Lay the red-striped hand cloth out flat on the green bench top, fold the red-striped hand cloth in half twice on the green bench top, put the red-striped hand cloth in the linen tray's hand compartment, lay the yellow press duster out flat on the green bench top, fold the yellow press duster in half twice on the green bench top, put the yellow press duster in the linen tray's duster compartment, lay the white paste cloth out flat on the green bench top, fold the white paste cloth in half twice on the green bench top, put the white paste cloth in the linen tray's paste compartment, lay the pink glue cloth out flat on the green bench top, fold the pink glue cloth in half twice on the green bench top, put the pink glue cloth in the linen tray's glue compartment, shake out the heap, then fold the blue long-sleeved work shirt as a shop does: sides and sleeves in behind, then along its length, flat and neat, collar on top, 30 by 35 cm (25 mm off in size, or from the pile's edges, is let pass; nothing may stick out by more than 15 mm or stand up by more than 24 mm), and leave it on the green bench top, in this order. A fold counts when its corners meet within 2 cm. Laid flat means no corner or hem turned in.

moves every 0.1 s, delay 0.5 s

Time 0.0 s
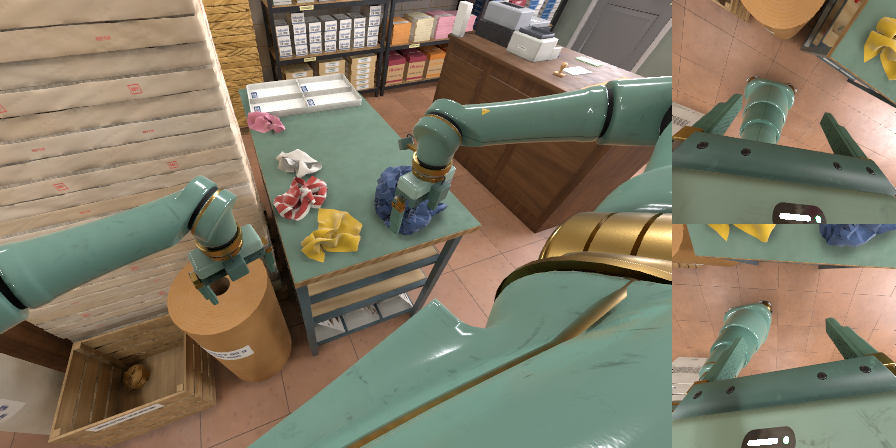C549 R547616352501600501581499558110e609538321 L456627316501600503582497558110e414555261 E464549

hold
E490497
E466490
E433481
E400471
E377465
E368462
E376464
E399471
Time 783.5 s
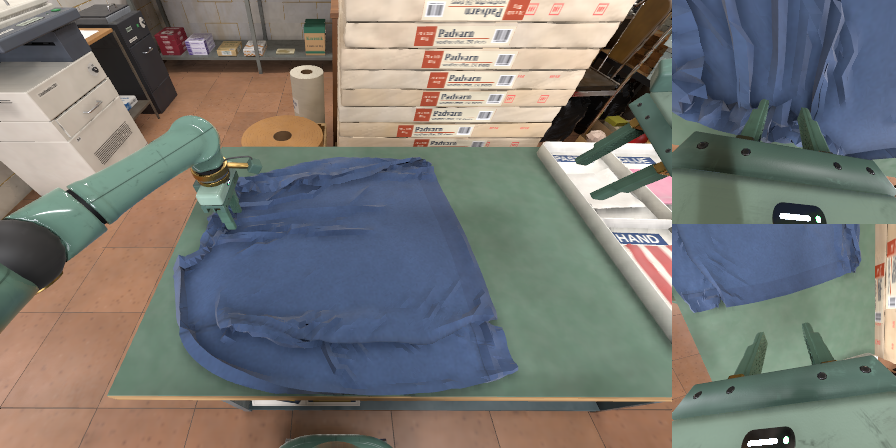C550 R599569328475593528500471596050e640545252 L444627359505600498498498400042e410569292 E500550

hold
L500500499500500500487
hold
hold
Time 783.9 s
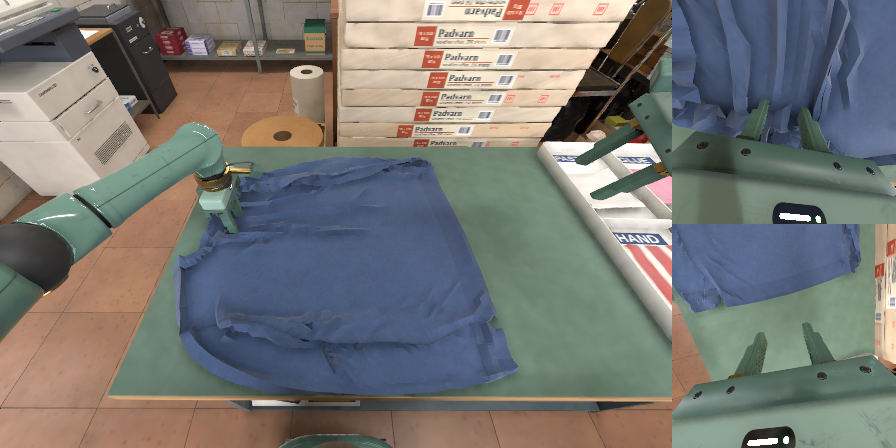C550 R599569328475593528500471596050e639545252 L444630359505600497498497400042e411570292 E500550

hold
L499499500500500500488
hold
hold
hold
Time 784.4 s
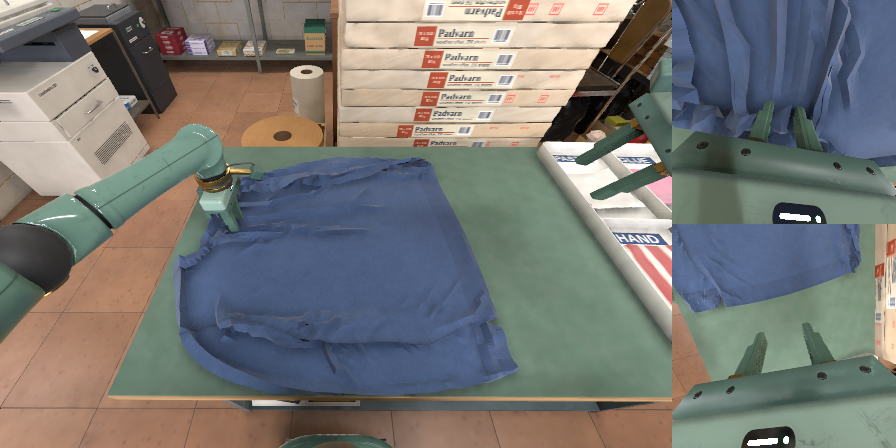C550 R599569328475593528500471596050e639545252 L444630359505600497498497400029e411571292 E500550

hold
hold
hold
hold
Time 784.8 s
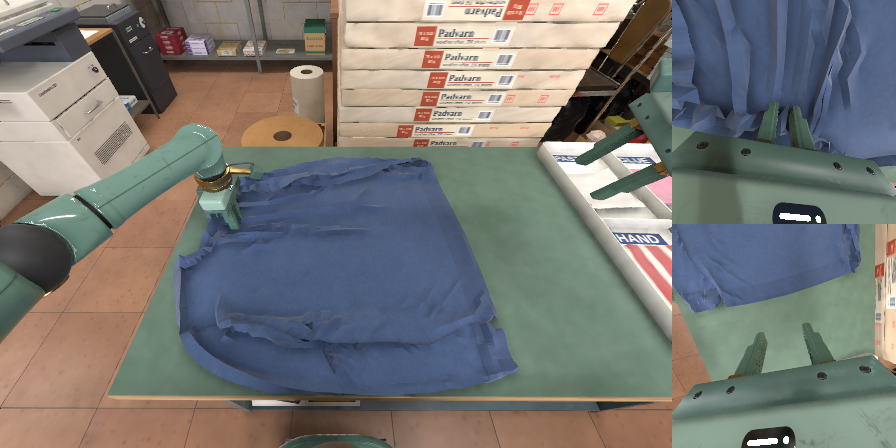C550 R599569328475593528500471596050e639545252 L444630359505600497498497400017e411570292 E500550

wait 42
L500500499500500500491
hold
L500499500500500500497
L500499500
L500499500501500500505
L500500499501500500495
hold
hold
hold
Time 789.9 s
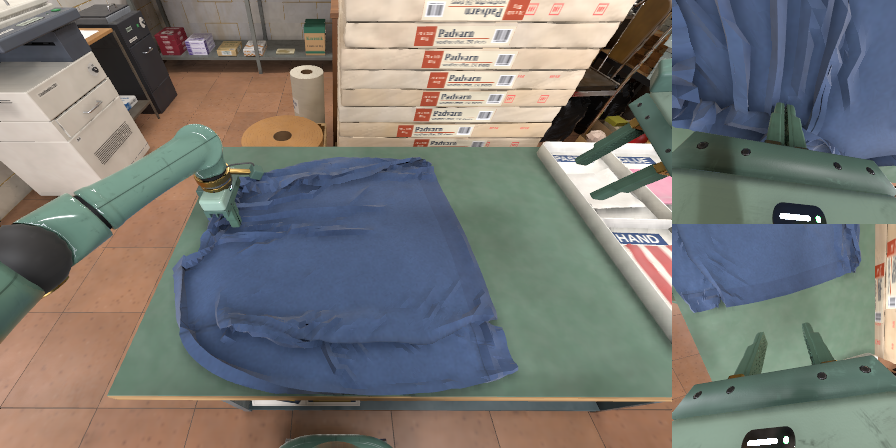C550 R599569328475593528500471596050e640545252 L444630359505600497498497400002e411571292 E500550

hold
L500499499
hold
hold
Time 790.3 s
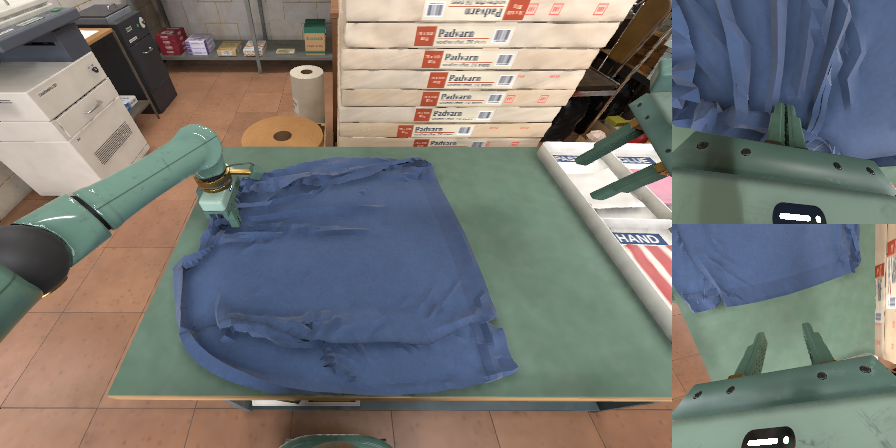C550 R599569328475593528500471596050e640545252 L444630359505600498498498400002e410571292 E500550

hold
L497492500502500497500
L494485501503500494500
L492482501504500493500
L491483501505500493500
L487485502505500493500
L484487503505501493500
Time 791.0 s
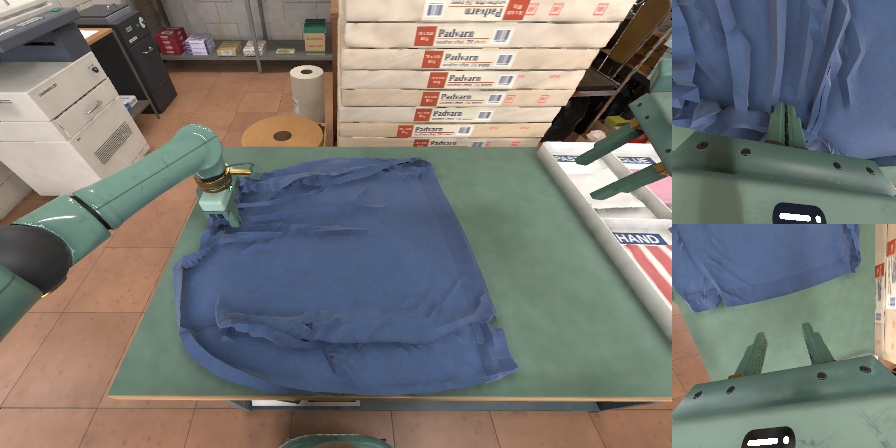C550 R599569328475593528500471596050e639545252 L444630359505600498498498400002e410571292 E500550

L482490504505501494500
L482491504505501494500
L483491503504500493500
L482492503505500494500
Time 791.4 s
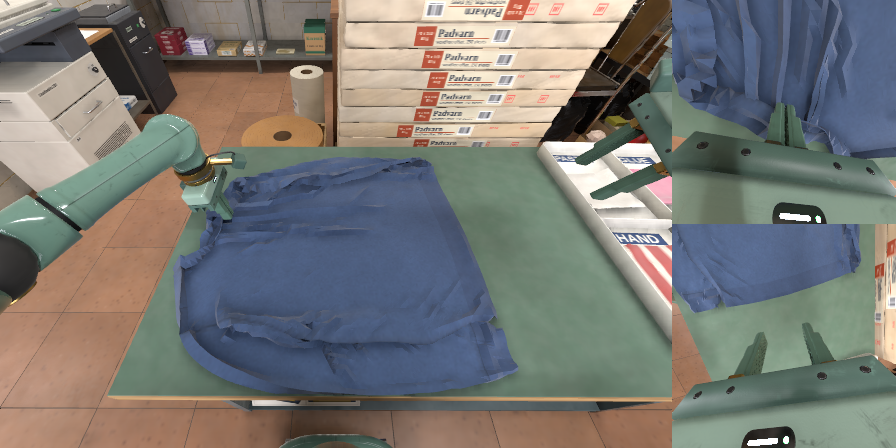C550 R599569328475593528500471596050e639545252 L440622360515599505498505400002e403569288 E500550

L481497504505501494500
L480503505505502494500
L479506506505501494500
L480506506505501494500
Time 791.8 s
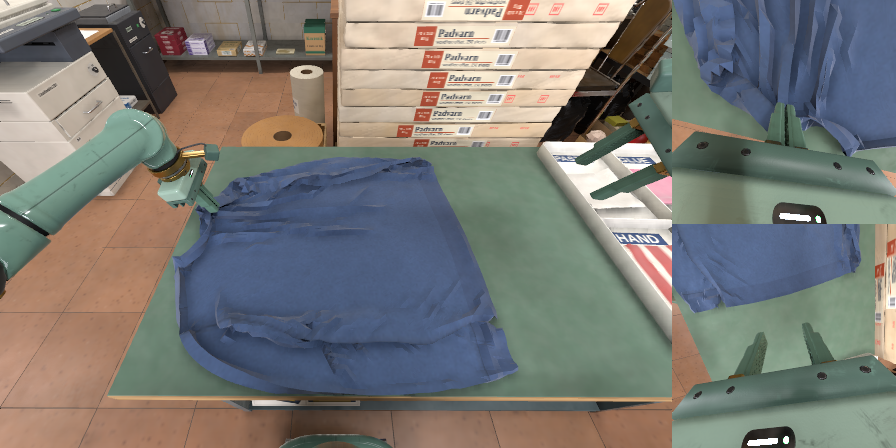C550 R599569328475593528500471596050e640545252 L433618361524596511498512401002e397569284 E500550

L481505505505501494500
L481505505505501494500
L483508505505501496500
L487510505504501497500
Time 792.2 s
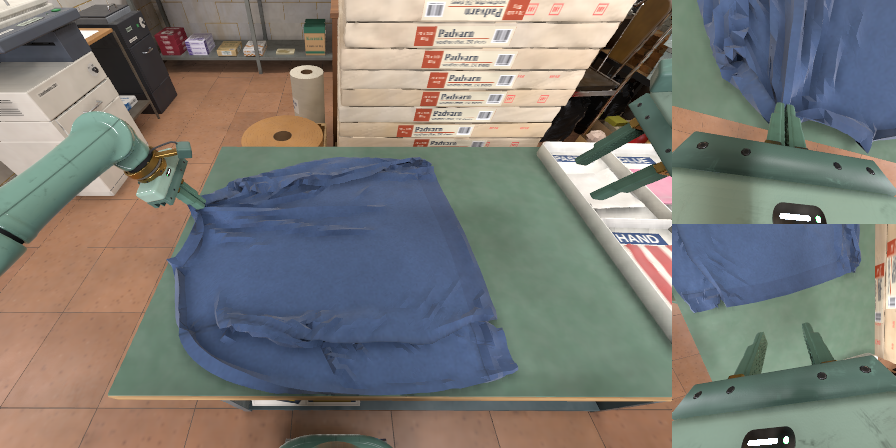C550 R599569328475593528500471596050e640545252 L425618363533593517497519402002e393569280 E500550

L488512505503501497500
L488512506503501497500
L487512506504500498500
L489511506504500498500
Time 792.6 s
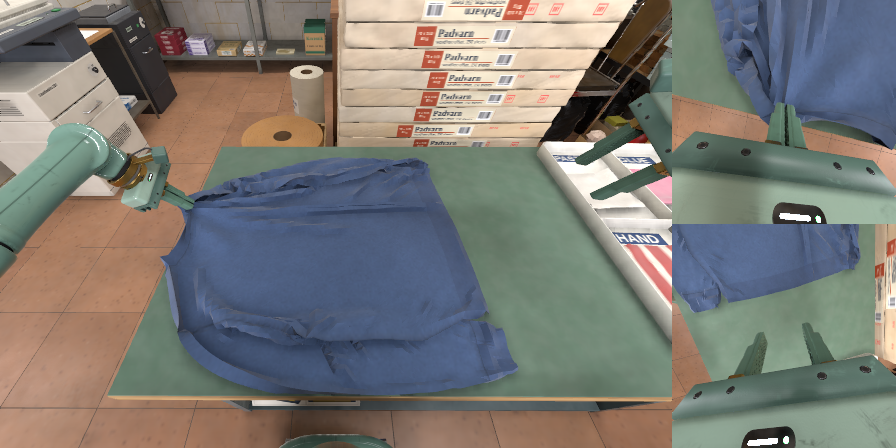C550 R599569328475593528500471596050e640545252 L417620366542588523498526403002e392571278 E500550

L492506504
hold
hold
hold
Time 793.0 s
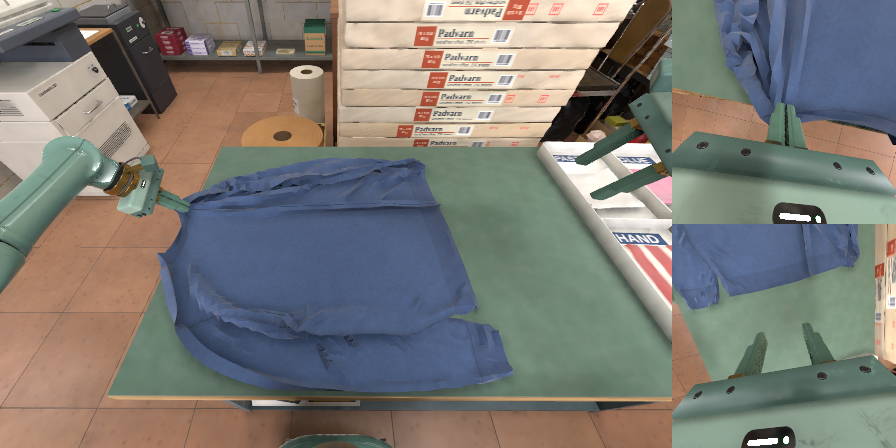C550 R599569328475593528500471596050e640545252 L412625368547585526497530405002e394573279 E500550

hold
hold
L500500499500500500514
L500499499500500500513
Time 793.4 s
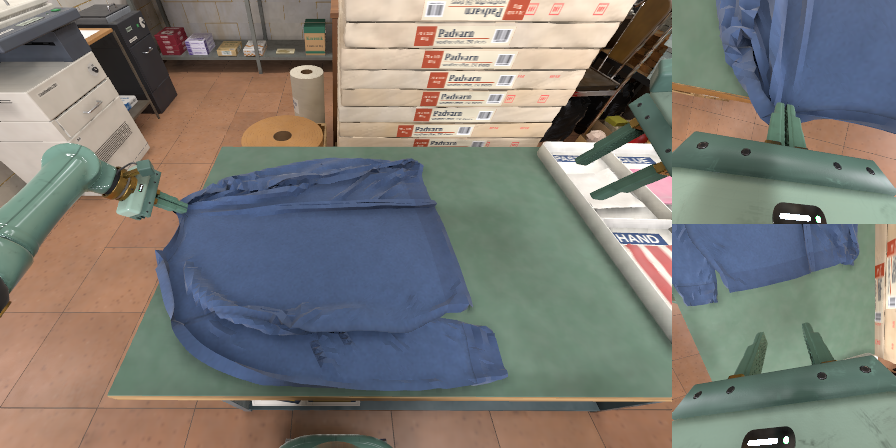C550 R599569328475593528500471596050e639545252 L409628369548583528498533406002e396573280 E500550

hold
hold
L500499500500500500515
hold
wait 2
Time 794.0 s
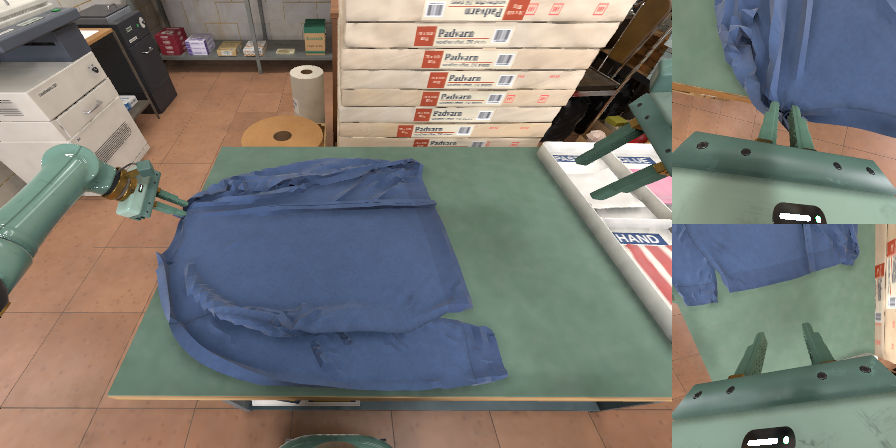C550 R599569328475593528500471596050e640545252 L409628369548583528498533406015e396573280 E500550

L499497499500500500503
L496490497
L492482495500500500504
L489479494
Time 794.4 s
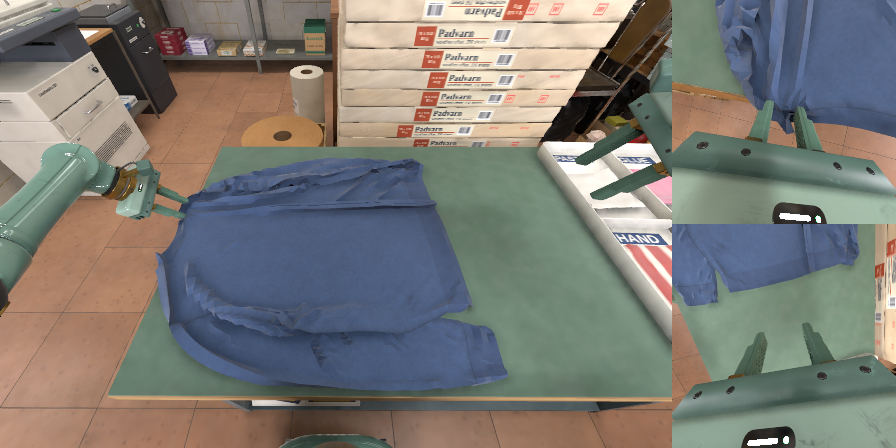C550 R599569328475593528500471596050e640545252 L409627369548583528498533406030e396573280 E500550

L489479494500500500503
L489479494
L491478491
L495474482497500503500
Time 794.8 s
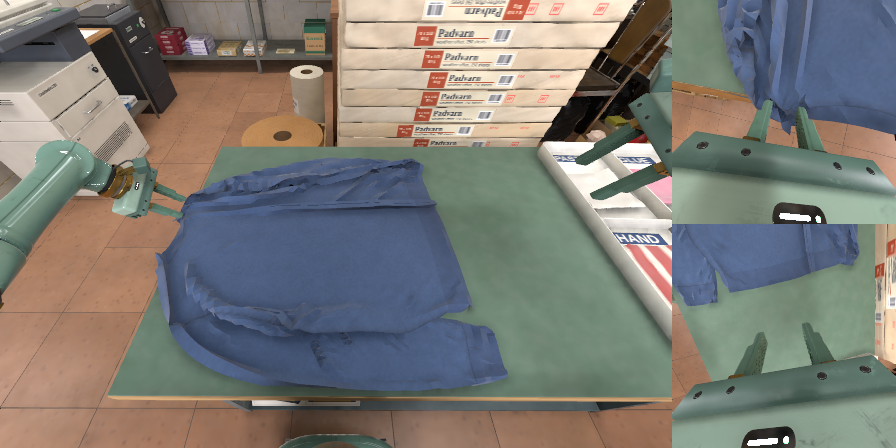C550 R599569328475593528500472596050e639545252 L408625369548583528498533406037e395573280 E500550

L500470472495499505505
L502468468494498506500
L503468468494498507500
L504467469494499507500
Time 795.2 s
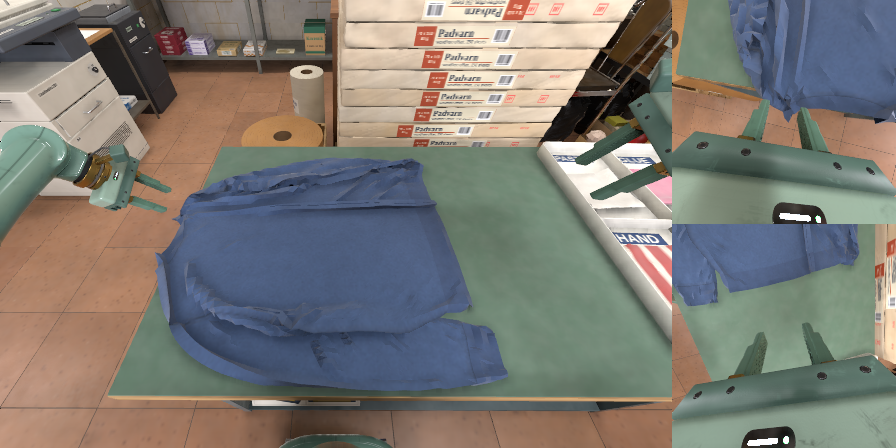C550 R599569328475593528500472596050e639545252 L403615365548583528498533406040e389569276 E500550

L503467469493499506505
L503467469493499506500
L504470473494499506500
L503481483496499503500
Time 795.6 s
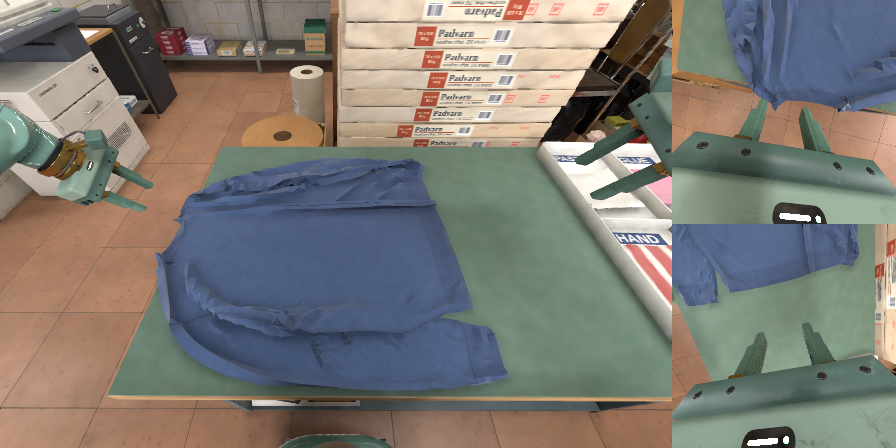C550 R599569328475593528500471596050e640545252 L403603355540588524498527404045e381564268 E500550

hold
hold
hold
hold
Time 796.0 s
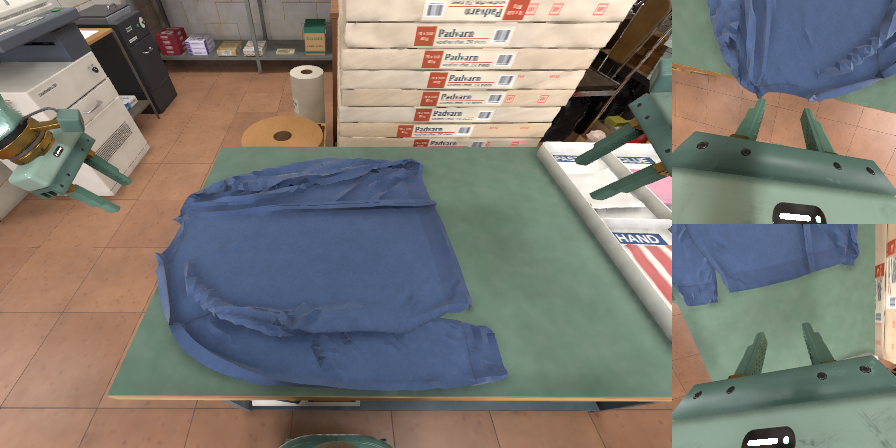C550 R599569328475593528500472596050e640545252 L404590342530594517498518402050e375556261 E500550

hold
L500499500
hold
hold
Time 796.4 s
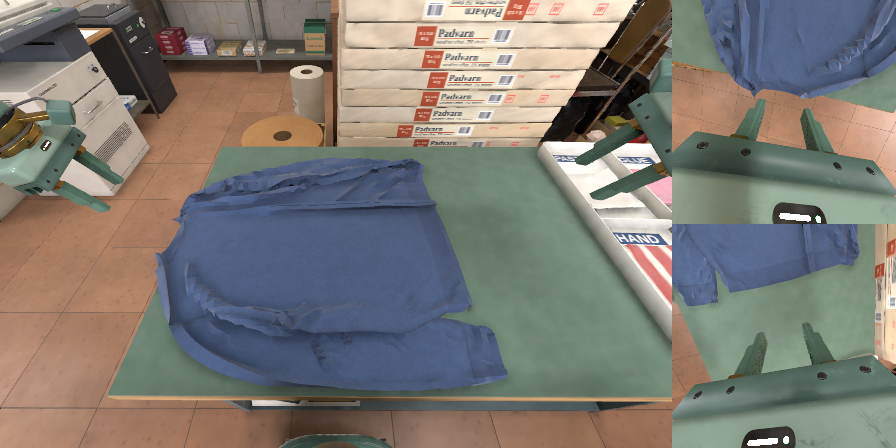C550 R599569328475593528500472596050e640545252 L405587340529595515498516401050e374553260 E500550

R498502498500500500503 L502501497500501501503
R490515492498500499500 L510509484499504502500
R481529484495501498493 L517517471497507502497
R476534481494501497500 L521521464496509503500
R475534481494500497497 L523521463496510503500
R475534481493500498500 L523521463496510503500
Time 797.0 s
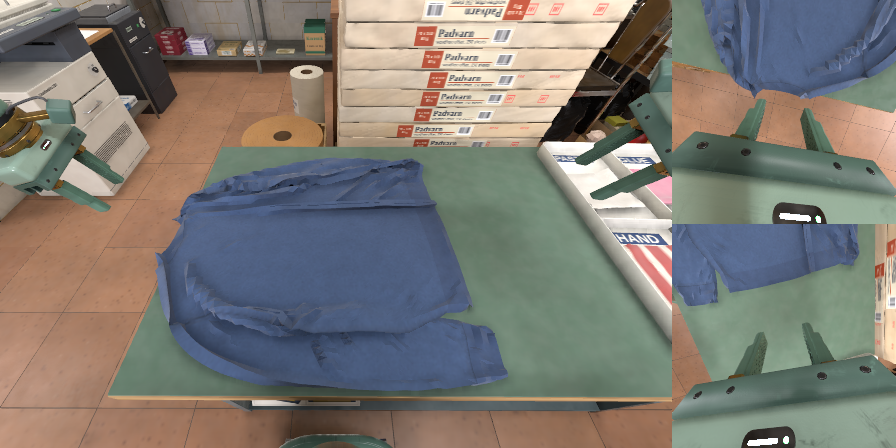C550 R598569328475593528500471596051e640545252 L405587340529595514498516401050e374553260 E500550

R474535481493501498500 L523521464496510503496
R475535481494501498500 L523521464496510502500
R476534481494500498497 L522520463496510502500
R475533481494500498500 L522520464497510503500
